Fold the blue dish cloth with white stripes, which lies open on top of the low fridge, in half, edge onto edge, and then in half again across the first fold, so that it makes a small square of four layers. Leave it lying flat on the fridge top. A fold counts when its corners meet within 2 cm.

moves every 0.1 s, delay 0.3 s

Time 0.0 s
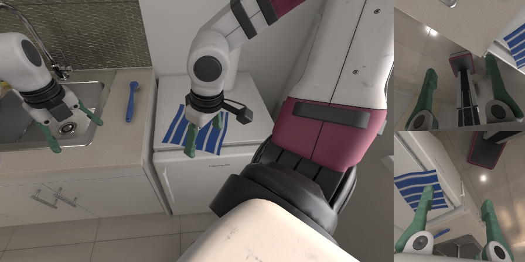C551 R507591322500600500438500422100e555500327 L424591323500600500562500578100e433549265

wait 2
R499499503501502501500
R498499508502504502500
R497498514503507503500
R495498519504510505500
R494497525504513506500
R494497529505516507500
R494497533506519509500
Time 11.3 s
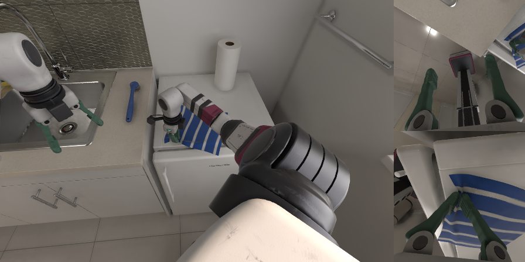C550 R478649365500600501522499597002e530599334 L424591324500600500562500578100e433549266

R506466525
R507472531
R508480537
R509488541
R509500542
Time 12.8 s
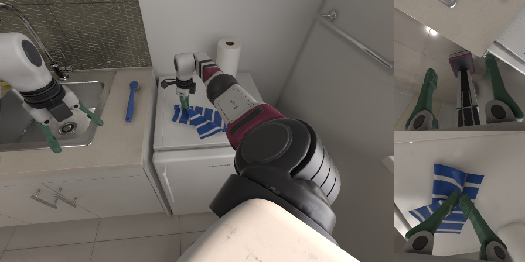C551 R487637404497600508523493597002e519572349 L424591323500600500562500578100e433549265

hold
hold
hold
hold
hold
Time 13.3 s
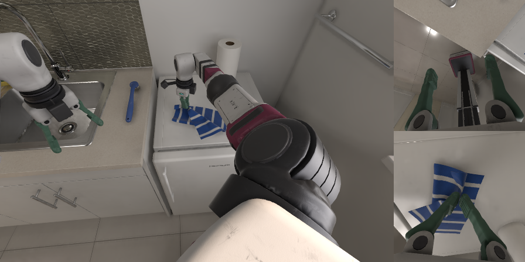C551 R487637404497600508523493597002e519572349 L424591323500600500562500578100e433549265

hold
hold
hold
hold
hold
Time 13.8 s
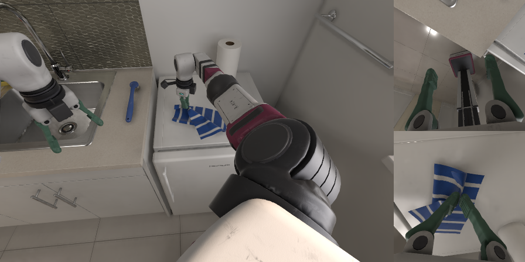C551 R487637404497600508523493597002e519572349 L424591323500600500562500578100e433549265

hold
hold
hold
hold
hold
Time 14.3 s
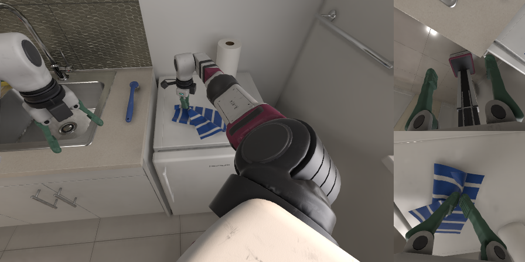C551 R487637404497600508523493597002e519572349 L424591323500600500562500578100e433549265

hold
hold
hold
hold
hold
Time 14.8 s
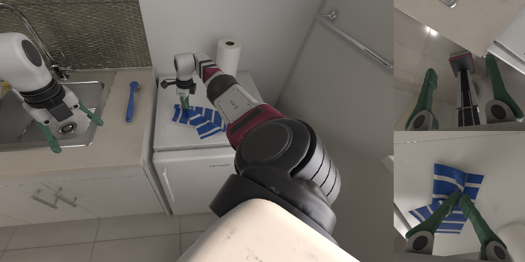C551 R487637404497600508523493597002e519572349 L424591323500600500562500578100e433549265

hold
hold
hold
hold
hold
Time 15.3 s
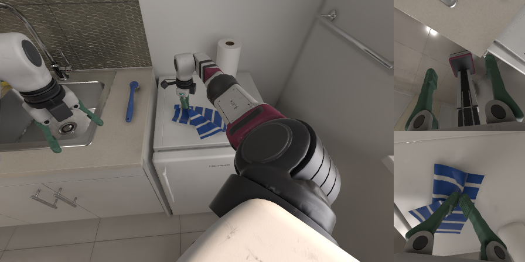C551 R487637404497600508523493597002e519572349 L424591323500600500562500578100e433549265

hold
hold
hold
hold
hold
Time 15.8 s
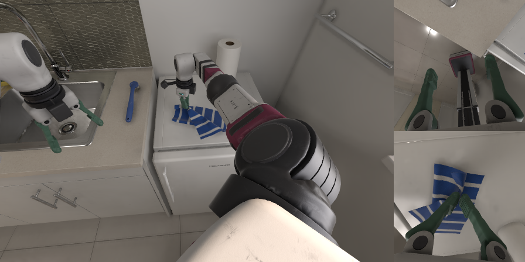C551 R487637404497600508523493597002e519572349 L424591323500600500562500578100e433549265

hold
hold
hold
hold
hold
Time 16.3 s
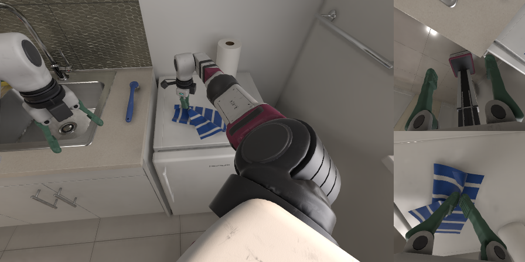C551 R487637404497600508523493597002e519572349 L424591323500600500562500578100e433549265

hold
hold
hold
hold
hold
